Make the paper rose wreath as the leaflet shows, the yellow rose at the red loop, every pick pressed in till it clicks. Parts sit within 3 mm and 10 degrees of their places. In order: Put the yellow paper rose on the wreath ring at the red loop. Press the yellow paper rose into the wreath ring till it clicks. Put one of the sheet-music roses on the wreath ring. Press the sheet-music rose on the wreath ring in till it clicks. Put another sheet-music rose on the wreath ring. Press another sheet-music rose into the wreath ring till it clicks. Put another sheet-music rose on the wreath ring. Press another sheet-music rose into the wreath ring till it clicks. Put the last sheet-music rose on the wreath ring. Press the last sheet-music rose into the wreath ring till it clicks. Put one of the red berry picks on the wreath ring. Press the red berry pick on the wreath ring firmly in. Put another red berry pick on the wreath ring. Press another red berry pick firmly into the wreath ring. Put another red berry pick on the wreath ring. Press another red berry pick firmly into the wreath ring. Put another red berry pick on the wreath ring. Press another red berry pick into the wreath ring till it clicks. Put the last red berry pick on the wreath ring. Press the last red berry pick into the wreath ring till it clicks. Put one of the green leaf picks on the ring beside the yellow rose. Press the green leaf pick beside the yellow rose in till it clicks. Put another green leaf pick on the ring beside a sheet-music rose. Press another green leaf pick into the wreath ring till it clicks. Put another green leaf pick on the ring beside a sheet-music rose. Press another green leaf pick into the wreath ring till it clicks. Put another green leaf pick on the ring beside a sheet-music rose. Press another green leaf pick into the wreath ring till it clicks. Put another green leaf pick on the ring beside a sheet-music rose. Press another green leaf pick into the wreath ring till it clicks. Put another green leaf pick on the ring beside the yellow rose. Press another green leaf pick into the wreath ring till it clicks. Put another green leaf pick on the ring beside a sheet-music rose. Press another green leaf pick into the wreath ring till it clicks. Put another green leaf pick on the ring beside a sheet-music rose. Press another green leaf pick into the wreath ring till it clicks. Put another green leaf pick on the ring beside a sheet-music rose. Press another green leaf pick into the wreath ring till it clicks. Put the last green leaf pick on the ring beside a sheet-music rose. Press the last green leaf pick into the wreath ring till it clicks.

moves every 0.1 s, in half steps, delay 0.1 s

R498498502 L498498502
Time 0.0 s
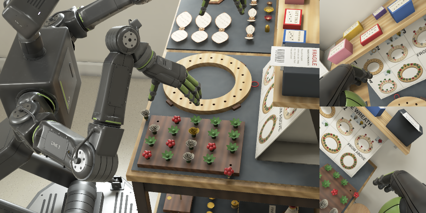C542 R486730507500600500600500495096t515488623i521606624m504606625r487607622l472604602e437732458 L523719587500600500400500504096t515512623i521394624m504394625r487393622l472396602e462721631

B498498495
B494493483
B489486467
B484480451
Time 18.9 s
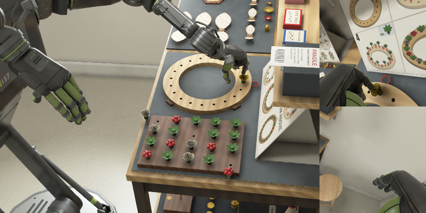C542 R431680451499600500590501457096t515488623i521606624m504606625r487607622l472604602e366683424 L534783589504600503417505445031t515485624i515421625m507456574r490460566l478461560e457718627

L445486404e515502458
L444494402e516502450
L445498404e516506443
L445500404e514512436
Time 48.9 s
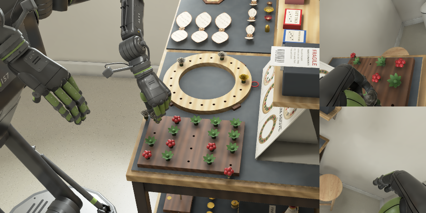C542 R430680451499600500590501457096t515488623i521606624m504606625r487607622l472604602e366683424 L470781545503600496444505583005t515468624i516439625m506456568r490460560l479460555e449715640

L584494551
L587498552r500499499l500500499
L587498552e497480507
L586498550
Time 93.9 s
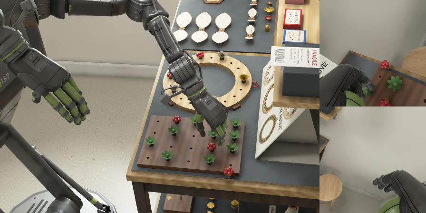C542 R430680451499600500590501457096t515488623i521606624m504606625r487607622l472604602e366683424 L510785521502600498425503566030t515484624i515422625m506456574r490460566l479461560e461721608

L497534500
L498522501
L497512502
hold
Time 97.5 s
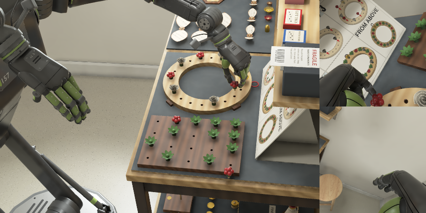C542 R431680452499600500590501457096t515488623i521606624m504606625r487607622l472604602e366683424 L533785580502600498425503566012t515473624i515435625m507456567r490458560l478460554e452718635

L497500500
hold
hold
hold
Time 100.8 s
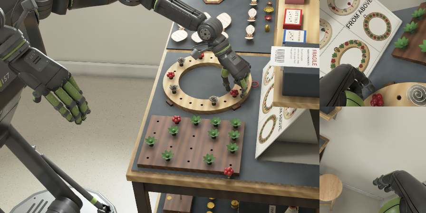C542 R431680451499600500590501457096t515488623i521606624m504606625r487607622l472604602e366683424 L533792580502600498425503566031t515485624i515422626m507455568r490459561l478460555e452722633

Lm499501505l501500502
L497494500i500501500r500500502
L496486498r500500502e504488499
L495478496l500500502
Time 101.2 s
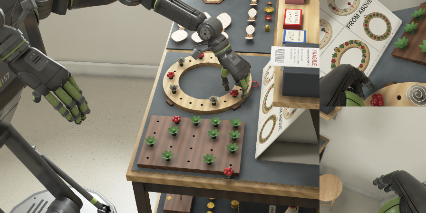C542 R430680451499600500590501457096t515488623i521606624m504606625r487607622l472604602e366683424 L533792580502600498425503566031t515485625i515421626m506456574r490459564l479460557e452721633

L496470498
L491470504r500501501
L477478519
L463492531l501501501
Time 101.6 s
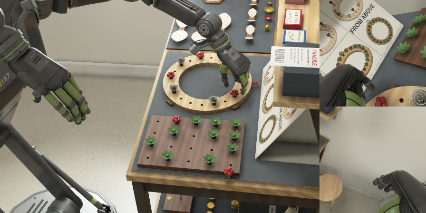C542 R431680451499600500590501457096t515488623i521606624m504606625r487607622l472604602e366683424 L532786580502600498425503566031t515485625i515422626m506456574r490459566l478460559e452718635

L469500526
L484506511
L494510502
L497510500
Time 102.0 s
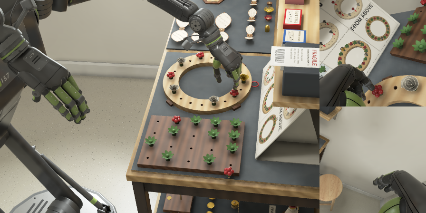C542 R430680452499600500590500457096t515488623i521606624m504606625r487607622l472604602e366683424 L527786584502600498424503565031t515485625i515422626m506456574r490460566l479461560e448717642

L497510500
hold
Li500498500
hold
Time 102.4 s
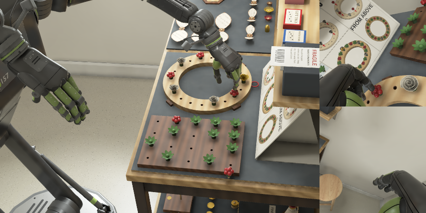C542 R430680451499600500590500457096t515488623i521606624m504606625r487607622l472604602e366683424 L527787584503600497424504565030t515485625i515423625m506456574r490460566l479461560e448717642

L494504499i499497500
L491484497
L480464489
L457458469
L429470450i501501500
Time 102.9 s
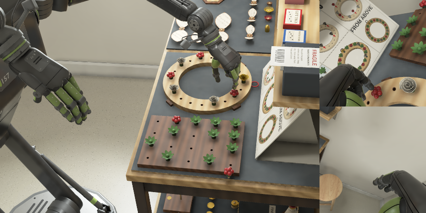C542 R431680451499600500590501457096t515488623i521606624m504606625r487607622l472604602e366683424 L524783582502600498424503565031t515485625i514421625m506456574r490460566l479461560e446714644

L413482438
L411492435
L411498435i500501500e500500500
L414498436e508502490
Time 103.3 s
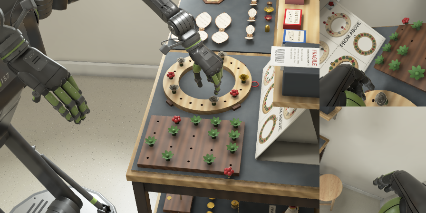C542 R430680451499600500590500457096t515488623i521606624m504606625r487607622l472604602e366683424 L508780571503600498425503566031t515485625i515421625m506456574r490460566l479461560e445714647

L414498436
L417498441
L435496452
L453498467
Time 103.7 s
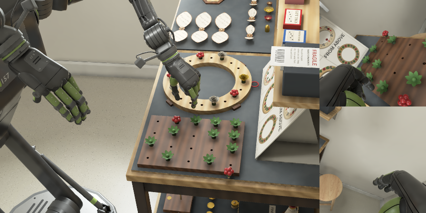C542 R430680451499600500590501457096t515488623i521606624m504606625r487607622l472604602e366683424 L488780556502600498425503566031t515485625i515422625m506456574r490460566l479461560e447716644

L476498483
hold
hold
hold
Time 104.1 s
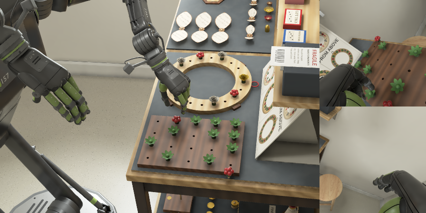C542 R430680451499600500590501457096t515488623i521606624m504606625r487607622l472604602e366683424 L484780552502600498425503566031t515485625i515422625m506456574r490460566l479461560e447717643

hold
hold
L497500502
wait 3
L498516501
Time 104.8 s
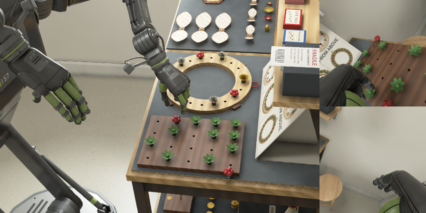C542 R430680451499600500590501457096t515488623i521606624m504606625r487607622l472604602e366683424 L484780553502600498425503566031t515485625i515422625m506456574r490460566l479461560e447717643

L498534504
L497544502
L498542501
L497534500
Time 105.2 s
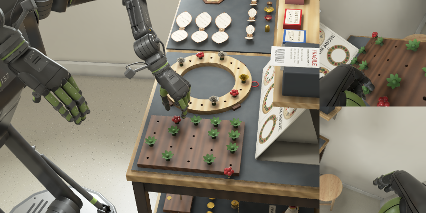C542 R430680451499600500590501457096t515488623i521606624m504606625r487607622l472604602e366683424 L484787553502600499425502566031t515485625i515422625m506456574r490460566l479461560e447720642

L498524501
L498512501
hold
hold
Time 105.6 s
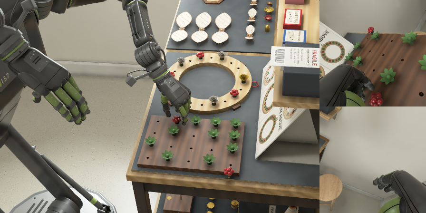C542 R430680451499600500590501457096t515488623i521606624m504606625r487607622l472604602e366683424 L484793553502600498425503566031t515485625i515422625m506456574r490460566l479461560e447722641

hold
Lt500488500i500512500
hold
Lt500488500i500512500
Lt500498499i500503499
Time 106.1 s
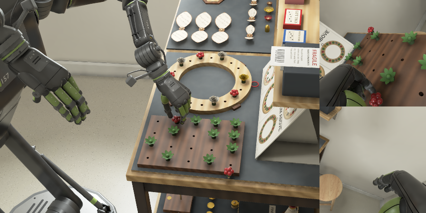C542 R430680451499600500590501457096t515488623i521606624m504606625r487607622l472604602e366683424 L484793553502600498425503566016t515475625i515432626m506457574r490460566l479461560e447722641

Lt500495499i500506499m500500498r500500498l500499498
Lt500497499i500504499m500500497r500500497l500500497
L497488500
L497470500t500496499i500504499m500500497r500500497l500500498
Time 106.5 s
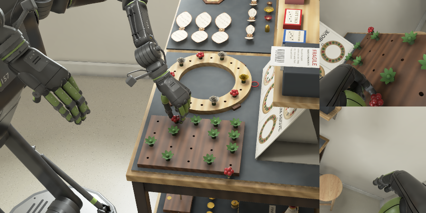C542 R430680451499600500590501457096t515488623i521606624m504606625r487607622l472604602e366683424 L484793553502600498425502566013t515474624i515434625m506456572r490460564l479461558e447722641

L502448503m500500497l500499498e501474509
L506426513r500499498e499460516
L518430536
L534458566
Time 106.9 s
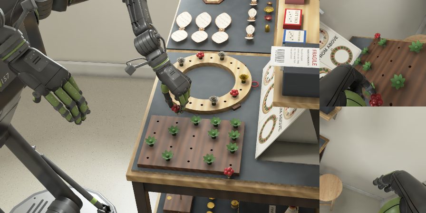C542 R430680451499600500590501457096t515488623i521606624m504606625r487607622l472604602e366683424 L485780555502600498425503566013t515474624i515435625m506456569r490459561l479460555e446717644

L547490585
L548510586
L535528564
L517540532
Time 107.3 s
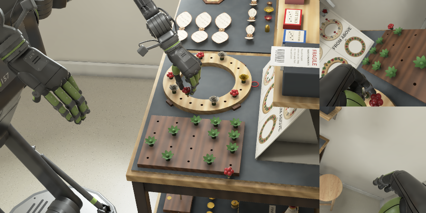C542 R430680452499600500590500457096t515488623i521606624m504606625r487607622l472604602e366683424 L495779573502600498425503566013t515474624i515435625m506456569r490459561l479460555e440711653

L503536508t500495499i501504499m500500499r500500499l500500499
L497516500
Lr500499499
Li500505499m500500499
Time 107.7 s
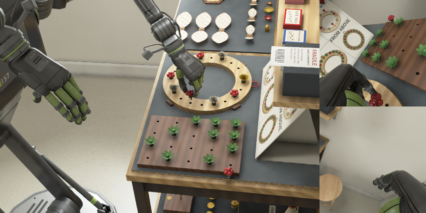C542 R431680451499600500590501457096t515488623i521606624m504606625r487607622l472604602e366683424 L496785575502600498425503566013t515474624i515435625m506456568r490459560l478460555e439713653

Lr500499499
R497498500 Ll500499499
Lt500497500
L499496498
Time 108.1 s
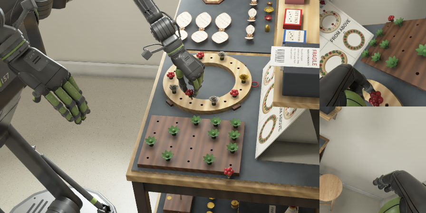C542 R430680451499600500591500457096t515488623i521606624m504606625r487607622l472604602e366683424 L496785575502600498425503566009t515471624i515437625m506456567r490458560l478460554e439713653

Lt500496499i500504499m500499499
hold
L499498498
Li501504499
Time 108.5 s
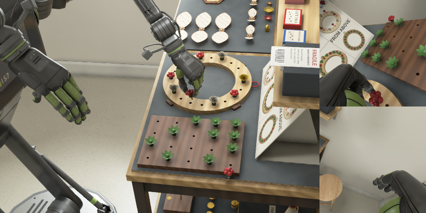C542 R431680451499600500590501457096t515488623i521606624m504606625r487607622l472604602e366683424 L496785575502600498425503566009t515470624i515437625m506456566r490458559l478459554e439713653

L497498500501500502500t501496499i501505499
L498498504506500508500t501495499r500500499
L499498506511500516500m500500499l501500499
L500502503515500521500t500495499i500505499r499500498
